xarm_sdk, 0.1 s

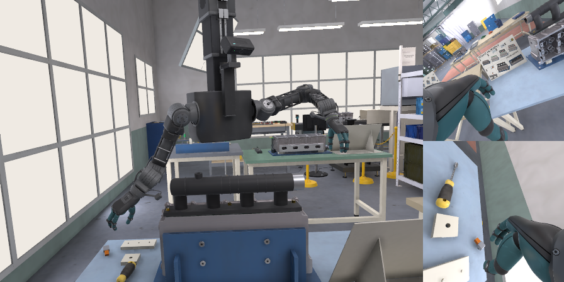R 279 -586 120, -42 -16 -89, 38 -93 -2, 44, tips 15 18 124, 24 77 125, 7 76 125, -10 40 66. L 430 397 348, 0 -1 -100, -99 17 0, 80, tips 15 1 124, 23 -95 125, 6 -95 126, -10 -40 66. Base. Camera 1484 -656 583, -92 37 -12, 38 93 -5
right.set_servo_cartesian([278.8, -586.5, 119.7, -178.9, 26.9, 22.7])
right.set_gripper_position(388)
right.move_thumb(15.2, 17.6, 124.1)
right.move_index(23.6, 76.7, 125.0)
right.move_middle(6.8, 76.3, 124.9)
right.move_ring(-9.9, 40.4, 65.6)
left.set_servo_cartesian([430.5, 396.8, 348.3, -179.8, -0.4, -99.9])
left.set_gripper_position(713)
left.move_thumb(15.0, 0.8, 124.3)
left.move_index(23.4, -94.7, 125.1)
left.move_middle(6.2, -94.6, 125.6)
left.move_ring(-9.8, -40.1, 66.1)
base.move(0.0, 0.0, 0.0)

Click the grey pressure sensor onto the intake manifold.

right.set_servo_cartesian([277.5, -623.5, 97.0, -177.4, 33.6, 12.4])
right.set_gripper_position(387)
right.move_thumb(15.4, 17.7, 124.2)
right.move_index(24.4, 76.5, 125.2)
right.move_middle(6.8, 76.4, 125.0)
right.move_ring(-9.9, 40.4, 65.5)
left.set_servo_cartesian([430.6, 396.9, 348.2, -179.9, -0.4, -99.9])
left.set_gripper_position(711)
left.move_thumb(15.0, 1.1, 124.3)
left.move_index(23.4, -95.2, 125.4)
left.move_middle(6.2, -95.1, 125.5)
left.move_ring(-9.7, -40.0, 66.1)
base.move(-0.1, 0.0, 0.0)
